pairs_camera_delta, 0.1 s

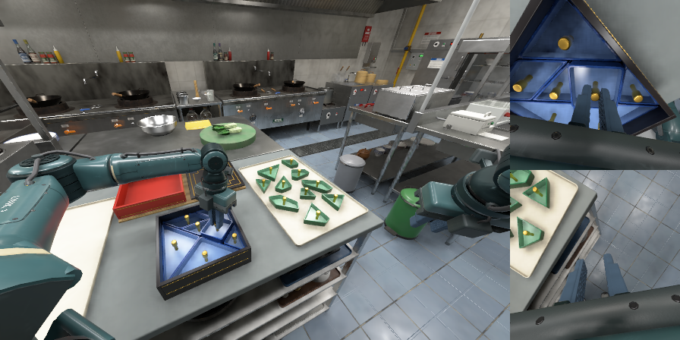R 359 113 375, 15 55 82, 93 20 -30, 25. L -114 155 532, -6 89 45, 85 28 -44, 12. Base. Head 21 33. Camera 1318, 0 -84 -55

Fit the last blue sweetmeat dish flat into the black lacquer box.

R: position x=+0 y=+0 z=+0 | L: position x=+0 y=+8 z=+6 rotation rx=+0.1 ry=+0.1 rz=+0.0 grip=-12 | base forward=+0 left=+0 turn_left=+0.0
